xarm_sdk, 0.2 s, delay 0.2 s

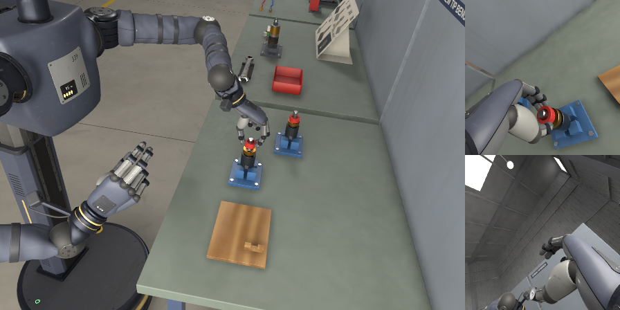R 429 -204 304, 10 95 30, 68 -28 67, 62, tips 15 8 124, 23 85 125, 6 85 125, -10 40 66, -22 39 59. L 588 167 138, -1 0 -100, -95 -30 1, 26, tips 14 -26 124, 25 -65 125, 6 -67 126, -10 -43 56, -22 -42 51. Base. Camera 774 -728 797, -20 76 -62, 94 32 8
right.set_servo_cartesian([428.6, -203.8, 304.5, 66.3, -42.5, -169.6])
right.set_gripper_position(552)
right.move_thumb(15.2, 7.9, 124.4)
right.move_index(23.3, 85.1, 125.2)
right.move_middle(6.2, 85.4, 125.5)
right.move_ring(-9.8, 40.5, 65.7)
right.move_little(-21.7, 39.4, 59.2)
left.set_servo_cartesian([587.9, 166.7, 138.1, 179.5, 0.1, -72.3])
left.set_gripper_position(227)
left.move_thumb(14.2, -25.5, 124.1)
left.move_index(24.5, -65.4, 125.3)
left.move_middle(5.7, -66.9, 125.6)
left.move_ring(-10.0, -43.1, 55.8)
left.move_little(-21.8, -41.8, 50.6)
base.move(0.0, 0.0, 0.0)

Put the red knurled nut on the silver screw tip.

right.move_thumb(15.3, 7.7, 124.4)
right.move_index(23.3, 85.3, 125.2)
right.move_middle(6.1, 86.0, 125.5)
right.move_ring(-9.9, 40.4, 65.8)
right.move_little(-21.5, 39.4, 59.2)
left.set_servo_cartesian([587.9, 167.5, 134.2, 179.6, 0.1, -72.3])
left.set_gripper_position(98)
left.move_thumb(17.2, -51.6, 116.1)
left.move_index(22.2, -52.5, 121.3)
left.move_middle(5.7, -52.8, 120.6)
left.move_ring(-10.2, -43.4, 55.6)
left.move_little(-21.4, -41.9, 50.6)
